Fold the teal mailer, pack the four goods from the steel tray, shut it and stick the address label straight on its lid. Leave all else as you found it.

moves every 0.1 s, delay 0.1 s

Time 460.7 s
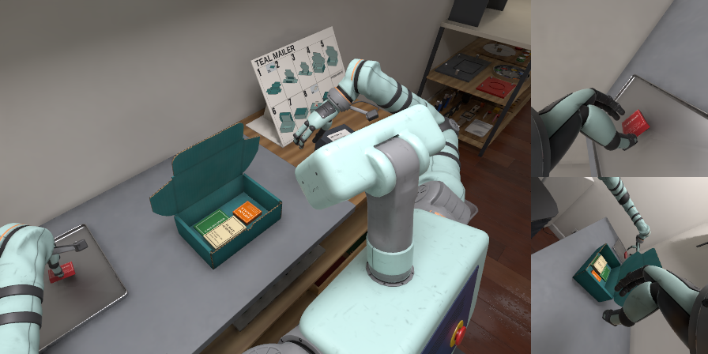C543 R526633423474596514419486443036t512515604i517564605m504564605e616633434 L389661350496600498561501421032t513484604i517439605m503439604e429627262

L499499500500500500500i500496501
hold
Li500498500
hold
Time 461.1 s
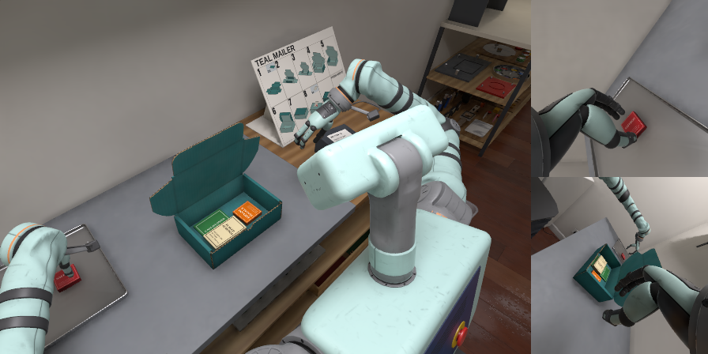C543 R526633423474596514419486443036t512515604i517564605m504564605e616633434 L391661349496600498561501421036t513485605i517436606m503436605e429628262

hold
L498500500
L494504502501499500500t500505500i500495500m500494500
L492506504501498500500t500511500i500489500m500489500
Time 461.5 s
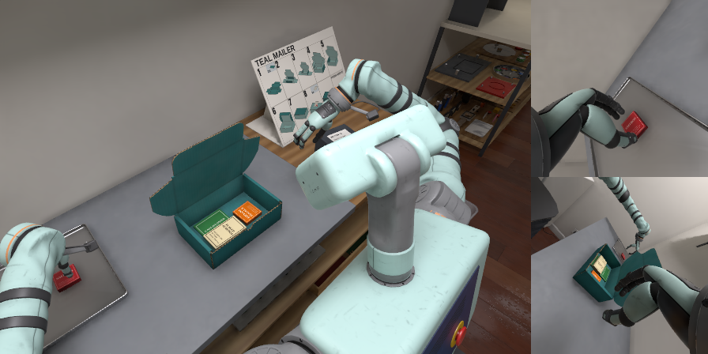C543 R526633423474596514419486443036t512515604i517564605m504564605e616633434 L390661350496600498561501421037t513485605i517436606m503436605e429628263

L492507504501498500500t500514500i500486500m500486500
L492508503501498500500
L493510502501498500500
L493511502501498500500
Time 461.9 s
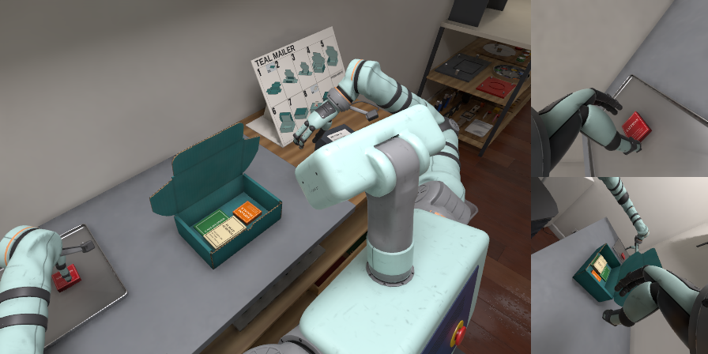C543 R526633423474596514419486443036t512515604i517564605m504564605e616633434 L386665352497600499563502423064t513498605i517422606m503422605e428631266

L494511503501498499500
L495512503
L496512502
L498512500
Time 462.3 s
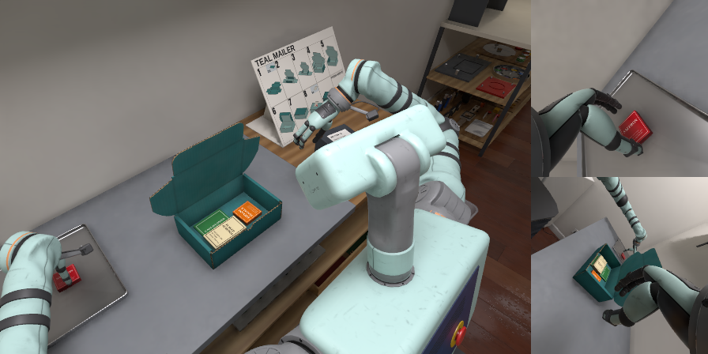C543 R526633423474596514419486443036t512515604i517564605m504564605e616633434 L383671353498600500565502424066t513500605i517421606m503421605e428634268

L499511499500500501500
L500510499
L500508499
L500504499
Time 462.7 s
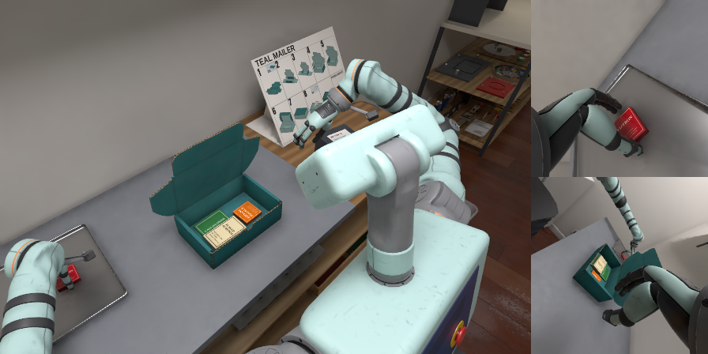C543 R526633423474596514419486443036t512515604i517564605m504564605e616633434 L383677353497600500565502424066t513500605i517421606m503421605e428637268

hold
Lt500498500m500501500
Lt500494500i500503500m500503500
Lt500489501i500506501m500504500
Lt500488501i500507501m500505500
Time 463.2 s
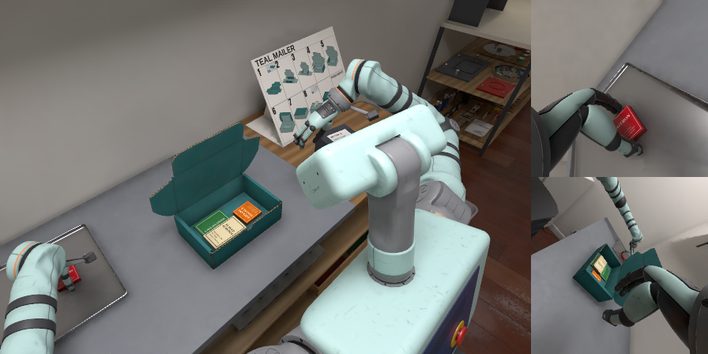C543 R526633423474596514419486443036t512515604i517564605m504564605e616633434 L383677353497600500565502424062t513498605i517424606m503423605e428637268

L501501499t500488500i500506500m500505500
hold
L500501500t501491499i500503499
Lt501490499i500505499m500504499
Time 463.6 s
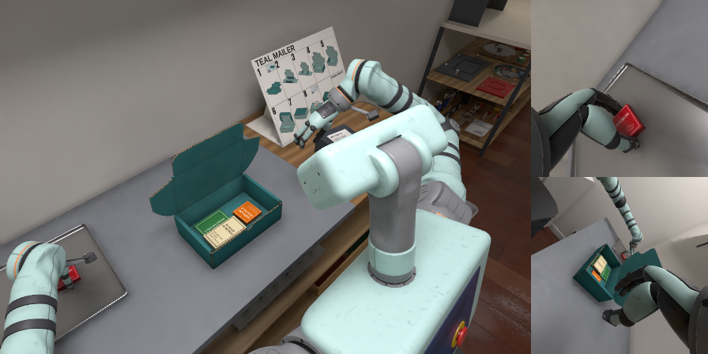C543 R526633423474596514419486443036t512515604i517564605m504564605e616633434 L383677353497600500565502424049t512491605i517430606m503428605e428637268

Lt501490499i500506499m500506499
Lt501489498i500507499m500507499
L500500499t501488499i500507500
Lt501487499i500507500m500505500
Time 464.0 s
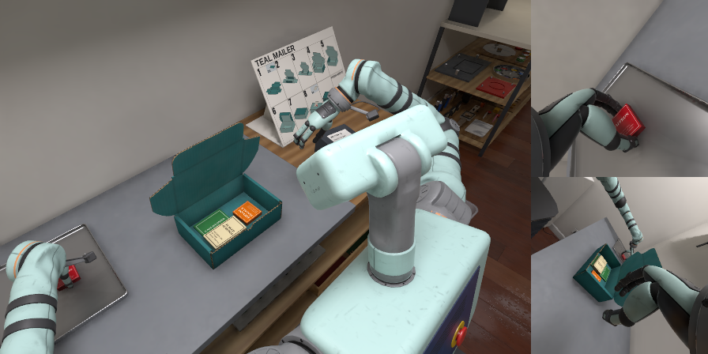C543 R526633423474596514419486443036t512515604i517564605m504564605e616633434 L383677353497600500565501424046t513490604i517432605m503432605e428637268

Lm500505500
Li500507499
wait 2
L501498500
L501496499
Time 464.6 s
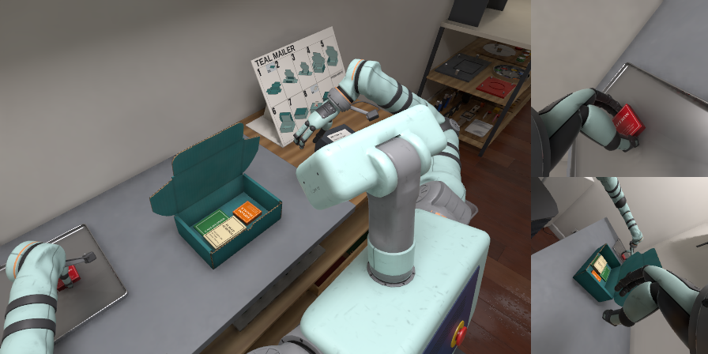C543 R526633423474596514419486443036t512515604i517564605m504564605e616633434 L383677353497600500565502424045t513490605i518433605m503432605e428637268

L502494499t500486498
L503493499
L503493499
L503494498
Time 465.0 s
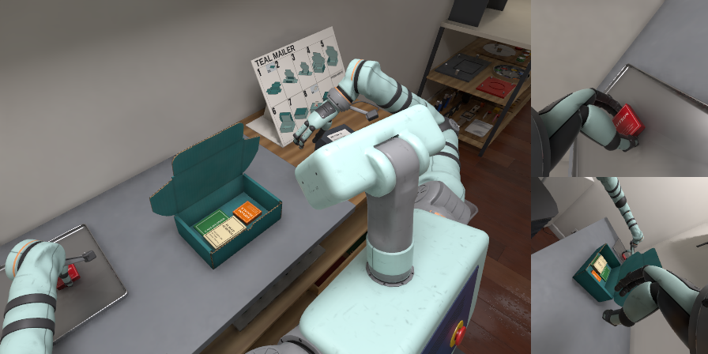C543 R526633423474596514419486443036t512515604i517564605m504564605e616633434 L383675353497600500565502424045t513490605i518432605m503432605e428636267

L503494498
L503495499
L502496500
hold
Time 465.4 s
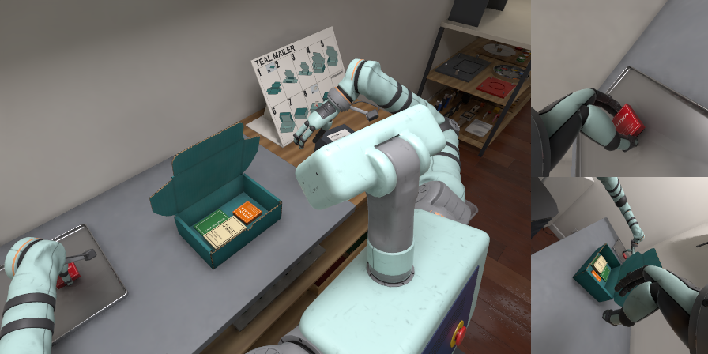C543 R526633423474596514419486443036t512515604i517564605m504564605e616633434 L384673353497600500565502424045t513490605i518432605m503432605e428635267

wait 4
L500499499
hold
hold
hold
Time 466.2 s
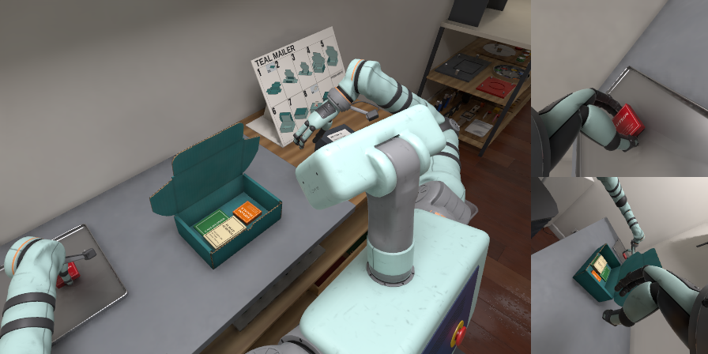C543 R526633423474596514419486443036t512515604i517564605m504564605e616633434 L384673353497600500565502424045t513490605i518432605m503432605e428635267

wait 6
Lm500506498
hold
hold
hold
L509496499
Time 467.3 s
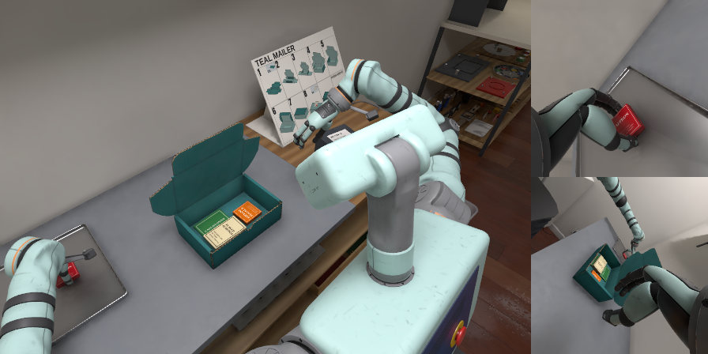C543 R526633423474596514419486443036t512515604i517564605m504564605e616633434 L384673353497600500565502424045t513490605i518432605m503432605e428635267

L516494499500501500500
L520493498
L521492497500501500500
L522492498
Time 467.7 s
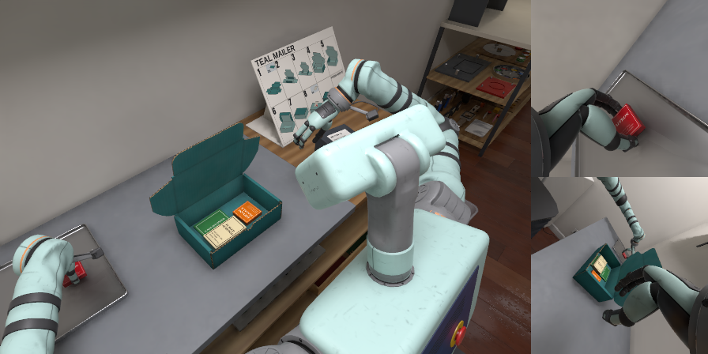C543 R526633423474596514419486443036t512515604i517564605m504564605e616633434 L391672352497600500564502424045t513490605i518432605m503432605e429633264

L523491499500501499500
L524491499500502499500
L524491498
L526491497500501500500
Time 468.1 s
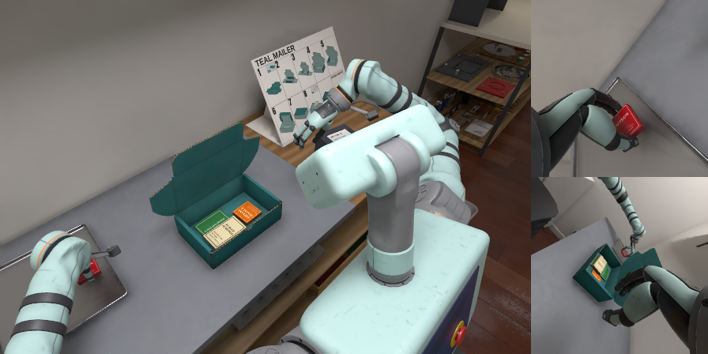C543 R526633423474596514419486443036t512515604i517564605m504564605e616633434 L400668352497600500563502422045t513490605i518432605m503432605e429630261

L527491497500502500500
L528491496
L529491495500502499500t499487498m501506499
L530490495500502499500
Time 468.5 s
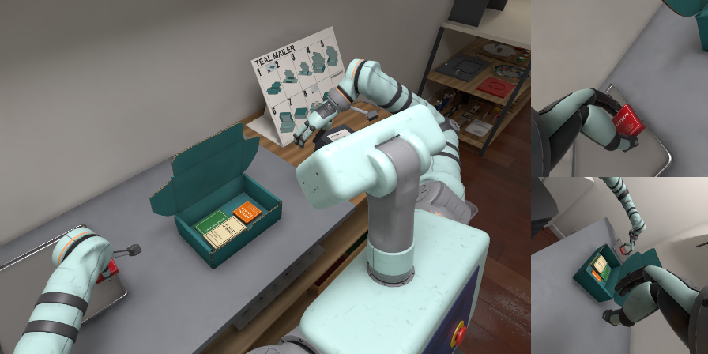C543 R526633423474596514419486443036t512515604i517564605m504564605e616633434 L412665351497600500561502421045t513490605i518432605m503432605e430627258

L530489497500502499500
L529489499500503500500
L529490501
L528491504499502499500
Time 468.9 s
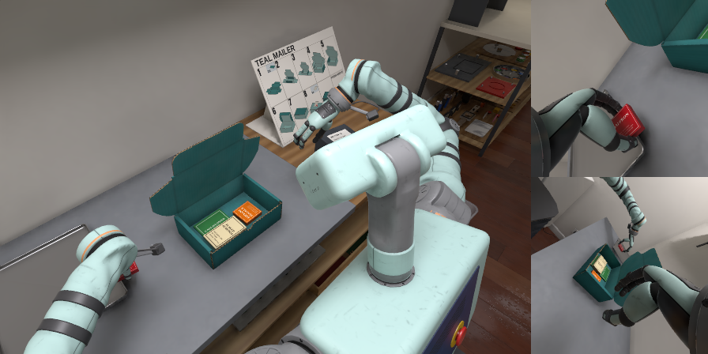C543 R526633423474596514419486443036t512515604i517564605m504564605e616633434 L425661350497600501559503419045t511490604i518432605m504432605e431624258

L527493506499502499500t501487499
L526494508
L525494511500501500500
L526493513
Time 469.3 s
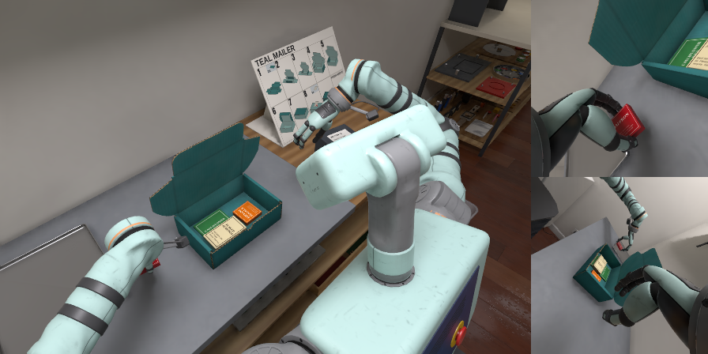C543 R526633423474596514419486443036t512515604i517564605m504564605e616633434 L437659354497600500557502418045t512490604i518432605m504432605e429624265

L528493514
L529493516t502486499
L529494518
L528495518
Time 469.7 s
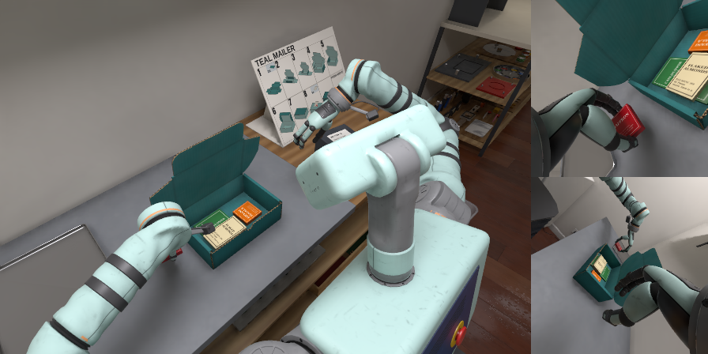C543 R526633423474596514419486443036t512515604i517564605m504564605e616633434 L449656361497600500557501418045t512490605i518432605m504432605e427623279

L527496518
L526497518
L524498519
L524499521501499499500
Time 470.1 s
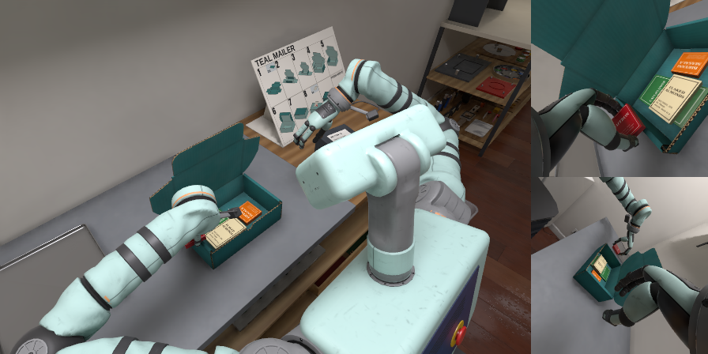C543 R526633423474596514419486443036t512515604i517564605m504564605e616633434 L460656370497600500557501418045t513490605i518432605m504432605e428621295

L524499522501498499500
L523499522501497500500
L523500522501497500500
L523501522501497500500e515500535
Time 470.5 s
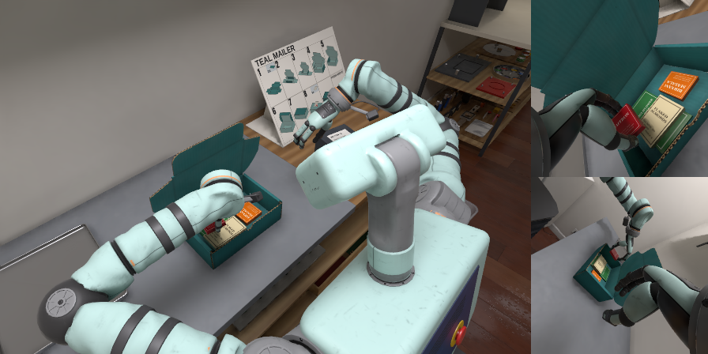C543 R526633423474596514419486443036t512515604i517564605m504564605e616633434 L470656380497600500560502420045t513490605i518432605m504432605e433618310

L522500522500497500500
L521501521500498500500
L519502520501498500500
L516502518501497500500
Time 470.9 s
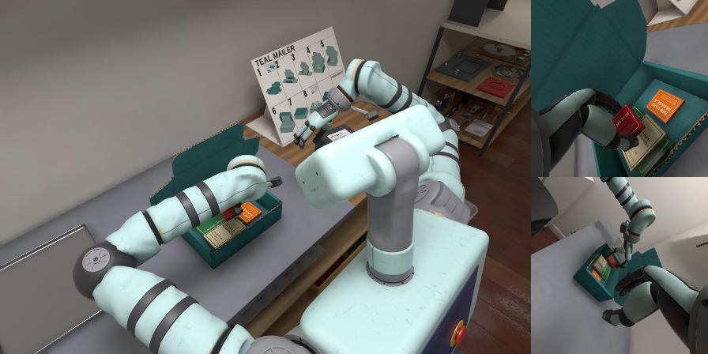C543 R526633424474596514419486443036t512515604i517564605m504564605e616633434 L479657391497600499563501422045t513490605i518432605m504432605e440617324

L514503517501497500500
L512504515501498500500
L510507512501497500500
L507513510501497500500e510514513
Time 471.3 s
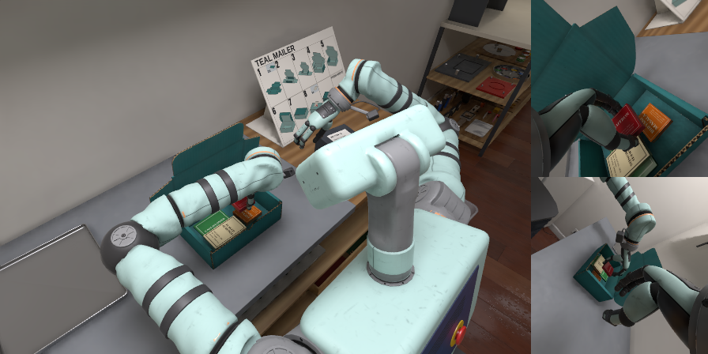C543 R526633424474596514419486443036t512515604i517564605m504564605e616633434 L485660398497600499566501425045t513490605i518432605m504432605e446617332

L504518510501497500500
L502521506501497500500
L500520502
L500519500
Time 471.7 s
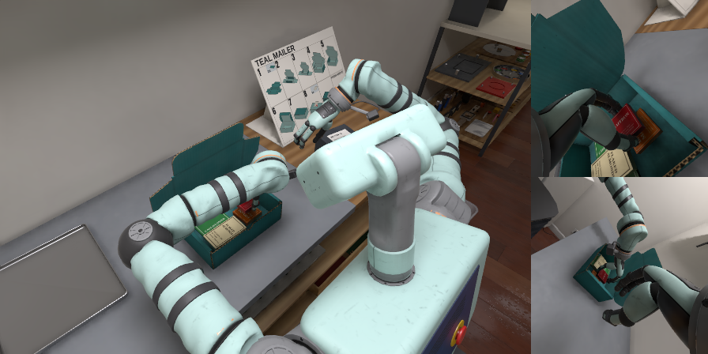C543 R526633424474596514419486443036t512515604i517564605m504564605e616633434 L487668403497600500570502428045t513490605i518432605m504432605e448624335

L501518499
L501510498
hold
hold
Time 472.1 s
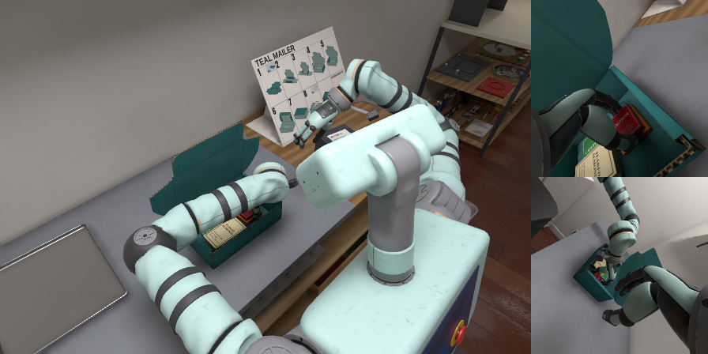C543 R526633423474596514419486443036t512515604i517564605m504564605e616633434 L487674403497600500570502428045t513490605i518432605m504432605e449627335

hold
L500500499500499500500t501493500i500504500m500503500
L500499498t500499500i500500501m500500501
L500499498500500500500t500501500i500499500m500499500
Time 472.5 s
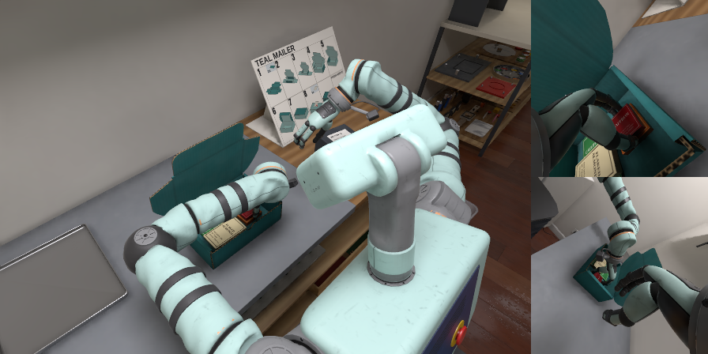C543 R526633423474596514419486443036t512515604i517564605m504564605e616633434 L487674403497600500570502429046t513490605i518432606m504432605e449627336

Lt500502500i500498500m500498500
Lt500502500m500498500
L501497498t500503500i500497500m500497500
L501490496t500509500i500491500m500492500
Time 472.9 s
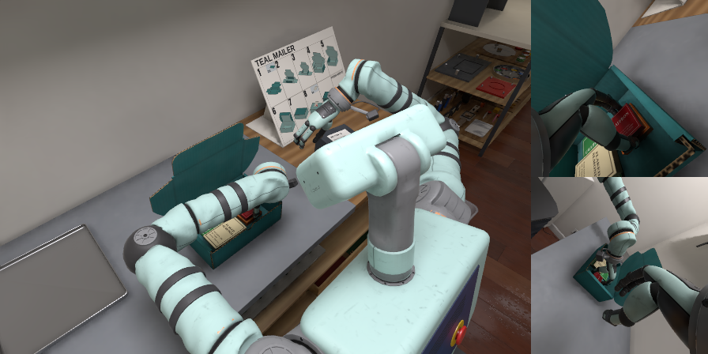C543 R526633424474596514419486443036t512515604i517564605m504564605e616633434 L487674403497600500570502429051t513492605i518429606m504429605e449627336

L502482493500501500500m499494500
L503479487500506500500t500505500i500495500
L503481482499510500500m499498500
L501488487499507500500t500499500i500501500m500499500
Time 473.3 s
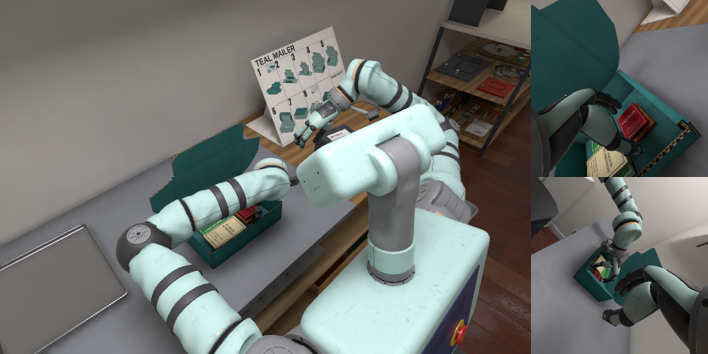C543 R526633423474596514419486443036t512515604i517564605m504564605e616633434 L488667398497600500564502423065t513500605i518422606m503423605e446622332

hold
hold
L501499499
L501498498
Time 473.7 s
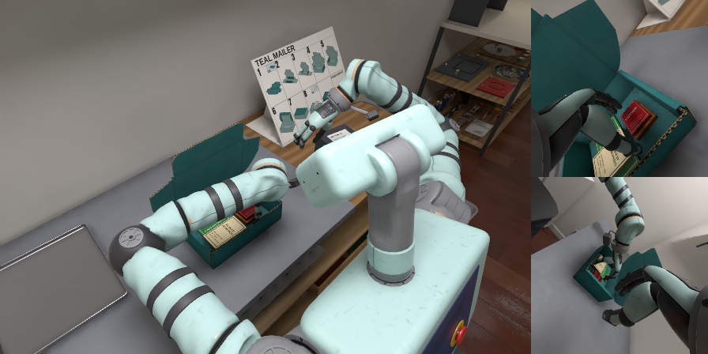C543 R526633424474596514419486443036t512515604i517564605m504564605e616633434 L488666397497600499563501422064t513499605i518423606m504423605e445622332

R500499498 L501496498
Re499501499 L501493498e501493498
L500491499e502486496
Re500499498 L501489499e503483495
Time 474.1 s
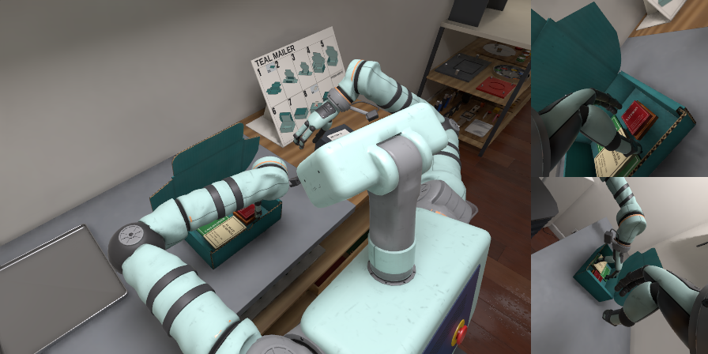C543 R526633424474596514419486443036t512515604i517564605m504564605e616633433 L488664397497600499563501422064t513499605i518423606m504423605e446618331

Re500499497 L501488498e503483495
R500500499e501498496 L500485498501500500500e504481494
Re501497495 L500483498e504479494
Re501496494 L500482498e505478494
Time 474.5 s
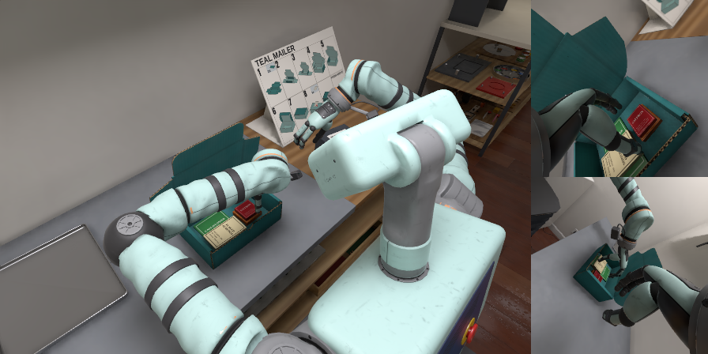C543 R526633424474596514419486443036t512515604i517564605m504564605e617632431 L489658397497600500562502422064t513499605i518423606m504423605e448608329

Re501496493 L500480499e506477494
Re501496493 L500479499e506476494
Re501496493 L500479498e506477494
Re501495492 L500478499e506477494
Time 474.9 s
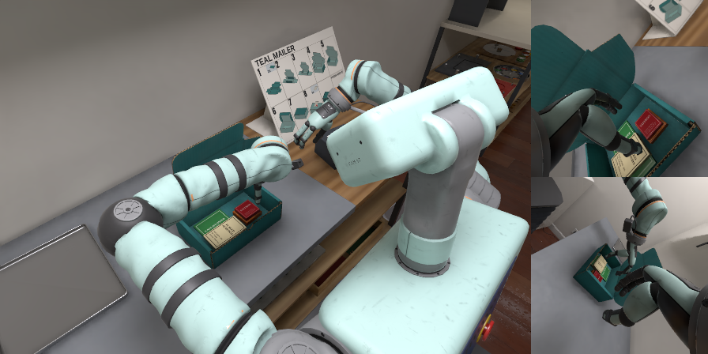C543 R526633423474596513419486443036t512515604i517564605m504564605e618629428 L489649397497600500562502422064t513499605i518423606m504423605e451597326

Re501494491 L500477499e506477494
Re501495491 L500478498e506477495
Re500495491 L500479498e505478495
Re500494491 L500479499e505479495
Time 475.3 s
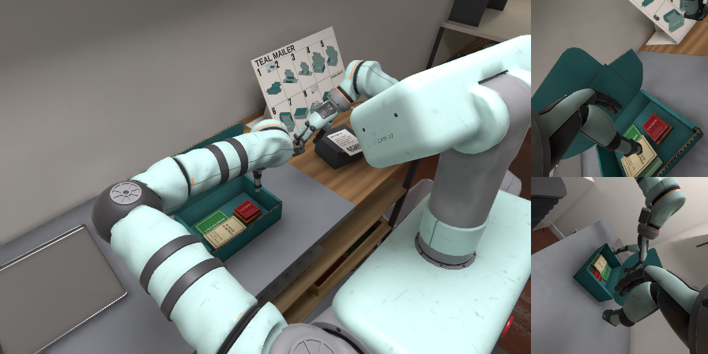C543 R526633424474596513419486443036t512515604i517564605m504564605e619627424 L489639397497600500563502422064t513499605i518423606m504423605e454586324

Re500493491 L499479499e505479496
R500498498e500494491 L499481499e505481496
Re500494491 L500482498e505482497
Re500494492 L500484498e504484497
